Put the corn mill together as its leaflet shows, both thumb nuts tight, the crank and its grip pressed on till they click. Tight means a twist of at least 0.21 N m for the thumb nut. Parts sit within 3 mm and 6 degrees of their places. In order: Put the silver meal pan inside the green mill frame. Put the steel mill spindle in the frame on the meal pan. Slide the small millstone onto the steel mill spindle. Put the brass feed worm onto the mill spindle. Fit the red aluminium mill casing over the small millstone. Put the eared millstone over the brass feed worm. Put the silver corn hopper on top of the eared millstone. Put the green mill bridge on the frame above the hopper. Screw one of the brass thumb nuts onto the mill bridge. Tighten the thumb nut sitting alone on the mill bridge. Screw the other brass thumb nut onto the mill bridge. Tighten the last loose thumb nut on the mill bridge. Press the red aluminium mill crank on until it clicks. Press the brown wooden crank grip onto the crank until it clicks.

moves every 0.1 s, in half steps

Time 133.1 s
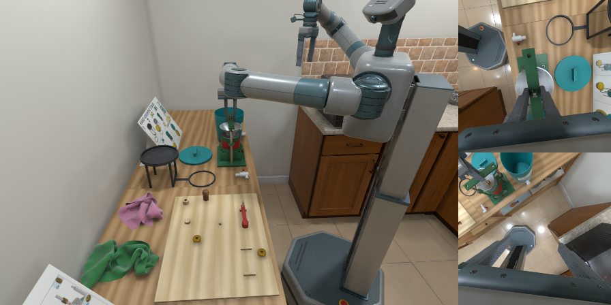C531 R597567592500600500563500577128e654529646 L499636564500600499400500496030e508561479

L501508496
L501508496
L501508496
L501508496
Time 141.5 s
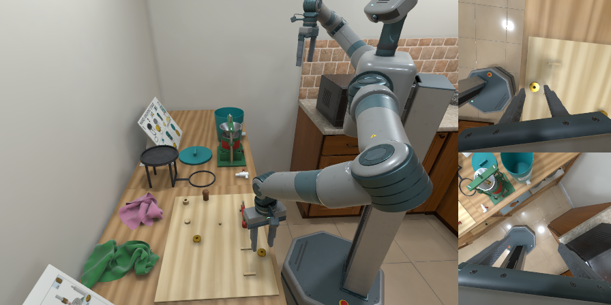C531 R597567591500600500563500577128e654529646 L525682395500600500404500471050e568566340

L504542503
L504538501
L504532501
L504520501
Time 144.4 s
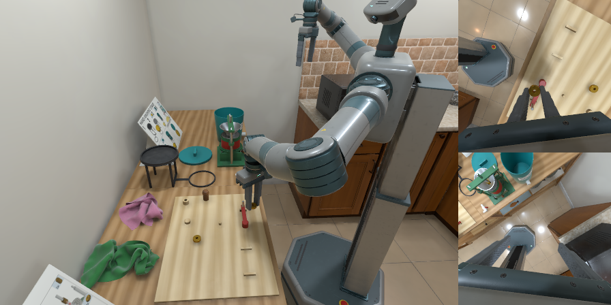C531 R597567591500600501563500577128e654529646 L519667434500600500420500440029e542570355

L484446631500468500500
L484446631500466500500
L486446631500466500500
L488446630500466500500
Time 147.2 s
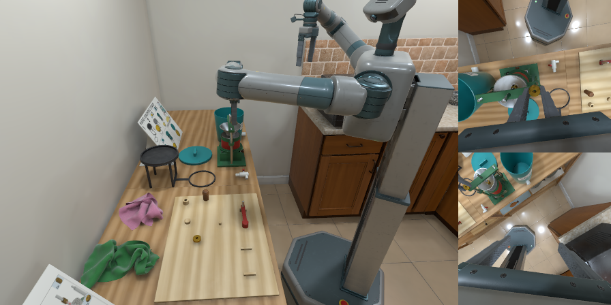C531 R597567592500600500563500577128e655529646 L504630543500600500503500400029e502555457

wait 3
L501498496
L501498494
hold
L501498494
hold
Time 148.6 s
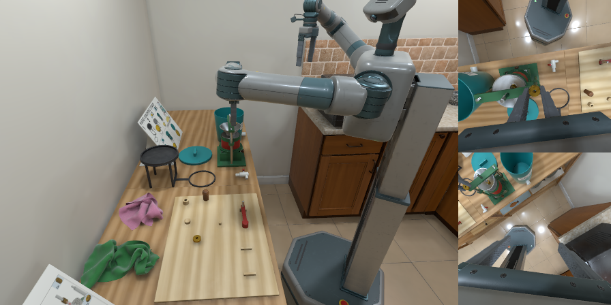C531 R597567592500600500563500577128e655529646 L503630542500600500503500400029e502556457

L487504492
L487504492
L487504492
L489504494
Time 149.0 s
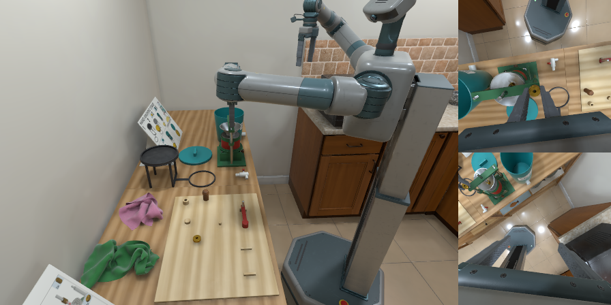C531 R597567592500600500563500577128e655529646 L501631541500600500503500400029e501556456

L493504495
L496506497
L500508498
L502510498
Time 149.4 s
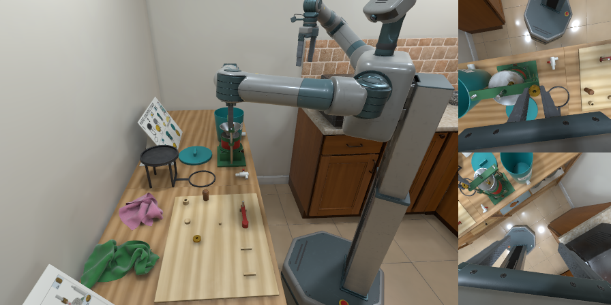C531 R597567592500600500563500577128e655529646 L500633541500600500503500400029e501557456

L502510498
L503512496
L501514496
L501512496
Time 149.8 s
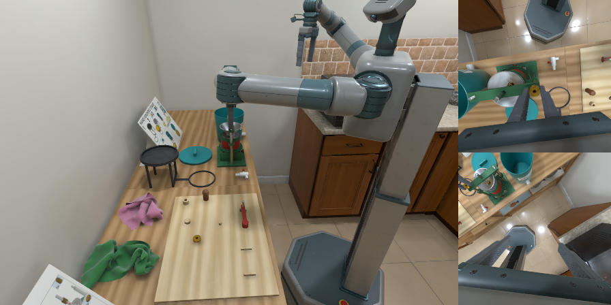C531 R597567592500600500563500577128e655529646 L500635541500600500503500400029e501558456

hold
L501502494498498502500
hold
hold
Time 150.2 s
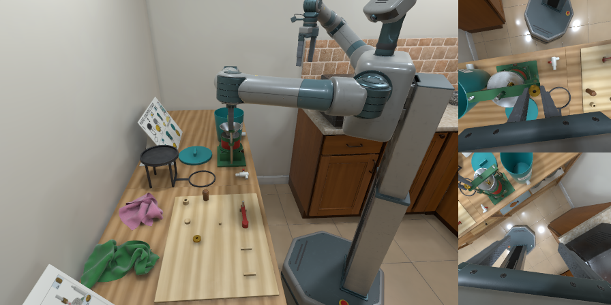C531 R597567592500600500563500577128e655529646 L500635542500600501504501400029e501559456

L501502494498500500500
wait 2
L501504494498542500500
L501504496498586500500
L501504496498618500500
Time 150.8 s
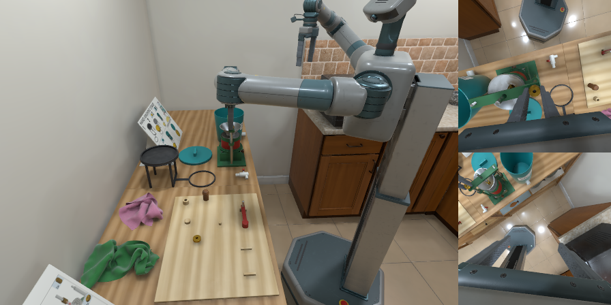C531 R597567592500600500563500577128e655529646 L500635542500600500486500401029e501559456

L501504496498630502500e501504506
L501504496498634502500e501504506
L501504496498636502500e501504504
L501504494498638500500e501506506
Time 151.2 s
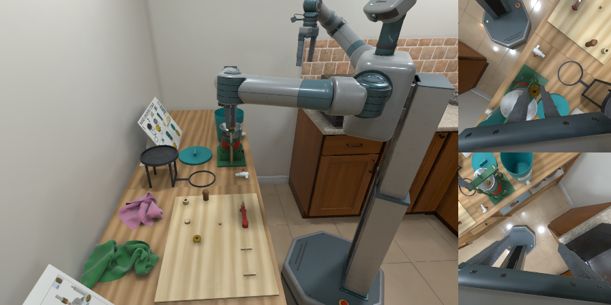C531 R598567592500600500563500577128e655529646 L500635542500600500423500436029e501559457

L503504494498638500500
L503504494500638502500
L501504492500638502500
L501504492500636502500
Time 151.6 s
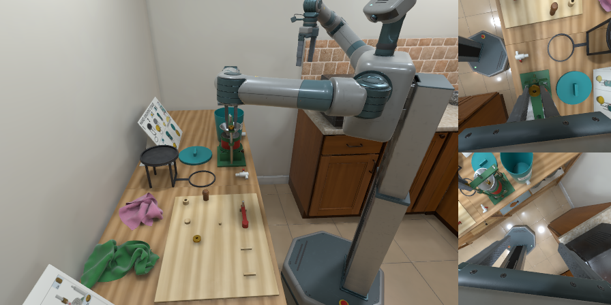C531 R597567592500600500563500577128e654529646 L500635542500600500400500507029e501560456

L501504492498636502500
L501502492498636502500
L501502492498638500500
L501502492500638500500
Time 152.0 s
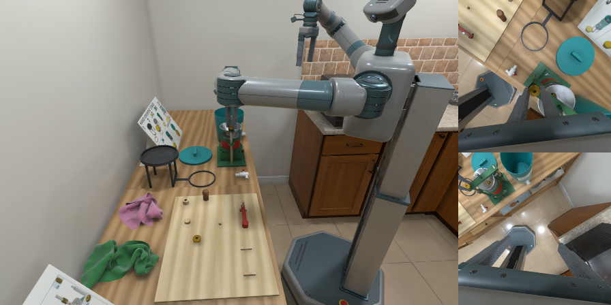C531 R598567592500600500563500577128e654529646 L501635542500600500433500574029e501561456

L501502492500638500500
L500502490500636500500e500502500
L500504490500636502500
L500504490500636502500
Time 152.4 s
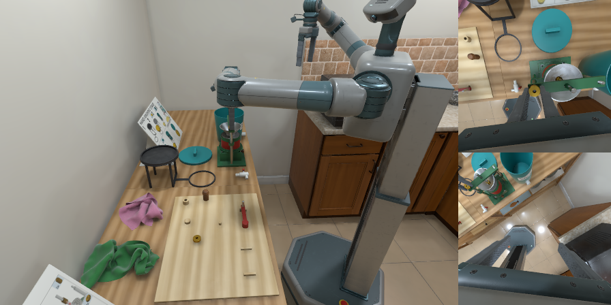C531 R597567592500600500563500577128e654529646 L501635542500600501502499600029e501561456

L500502490500636502500
L500502490498638500500
L499502492498638500500
L497502491498638500500
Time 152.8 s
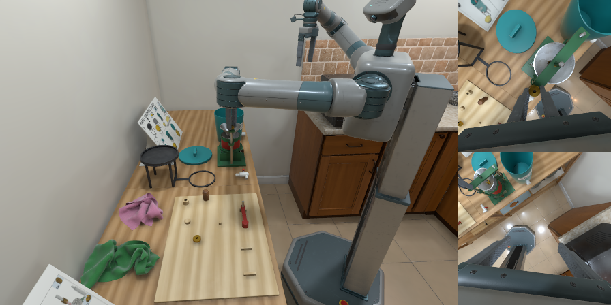C531 R597567592500600500563500577128e654529646 L501636541500600501571499571029e501562455

L497502491498630502500
L499502492498594502500
hold
L499502494498522500500
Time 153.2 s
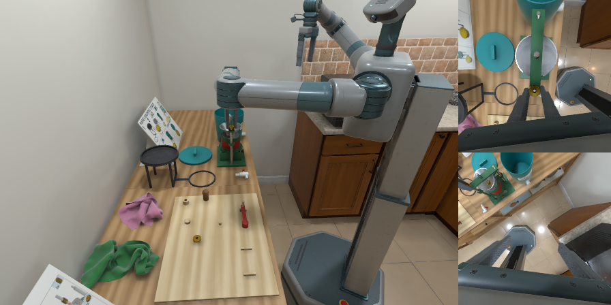C531 R597567592500600500563500577128e654529646 L500636541500600501598500521029e501563455

hold
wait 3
L501498496500500500500
hold
hold
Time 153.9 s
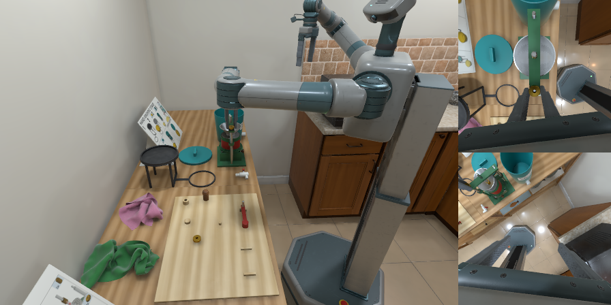C531 R597567592500600500563500577128e654529646 L500636541500600501598499518029e501563455

hold
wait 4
L501500496500454502514
L499502494500410502511
L499502494500374500500
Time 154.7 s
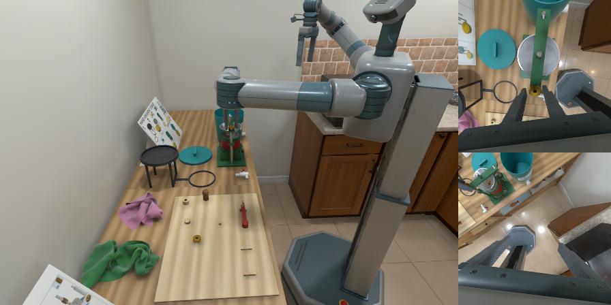C531 R597567592500600500563500577128e655529646 L500636541500600501593500537040e501563455

L501500496500360500500
L502498498500356500500
L502498498500354500500e501498506
L502498498500354500500e501496506
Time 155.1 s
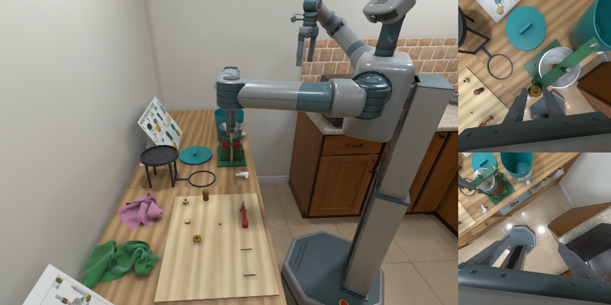C531 R597567592500600500563500577128e655529646 L500636541499600500539500592040e501563456

L502498498502354500500e501496506
L502500498502354500500
L502500498502354500500
L500498498500354500500
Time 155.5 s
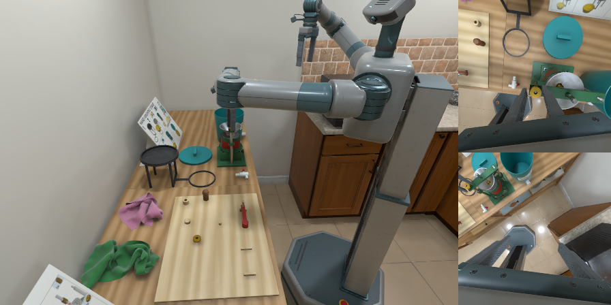C531 R597567592500600500563500577128e654530646 L500636541499600500459500591040e501562456

L500498498500354500500
L500498498500354500500
L502498498502354500500
L503498496502354500500
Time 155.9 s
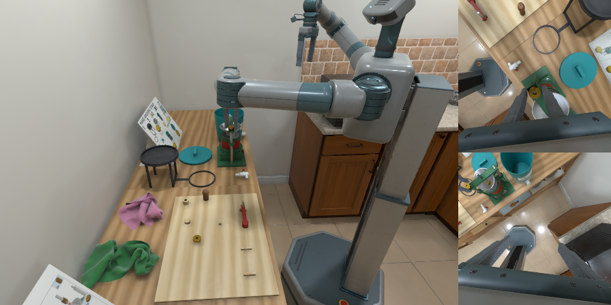C531 R597567592500600500563500577128e654530646 L500636541500600499405500532040e501562456

L503498496502354500500e500498502
L501498496500354500500e501494506
L500498498500354500500
L500498498500354500500
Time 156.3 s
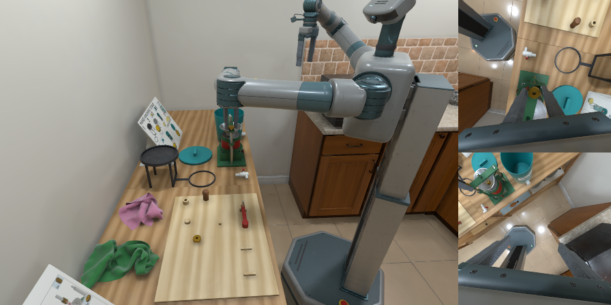C531 R597567591500600500563500577128e654529646 L500636541500600499412500453040e501562456

L502498498500354500500
L500498498500354500500
L500498498500354502500
L500498498500354502500
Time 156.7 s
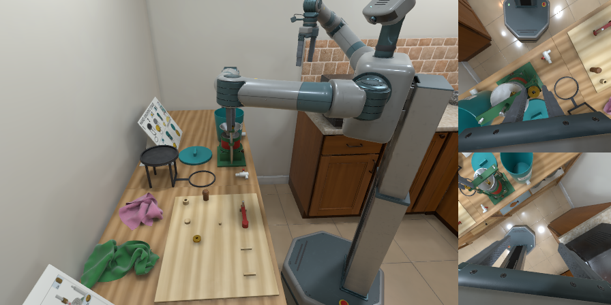C531 R597567592500600500563500577128e654530646 L500636541501600499475500403040e501562456

L500498498500354502500
L502498498500354500500e501494506
L502498498502362500500
L502498498502400500500
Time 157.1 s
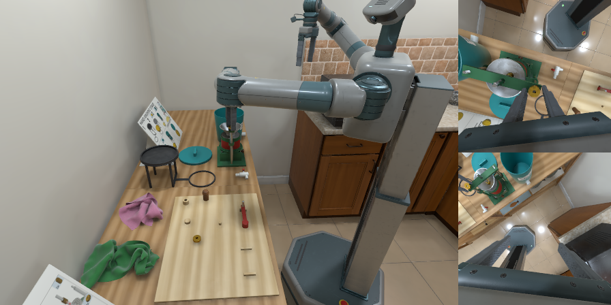C531 R597567592500600500563500577128e654529646 L500636541500600500553500415040e501561456

L500498498500444500500
hold
hold
hold
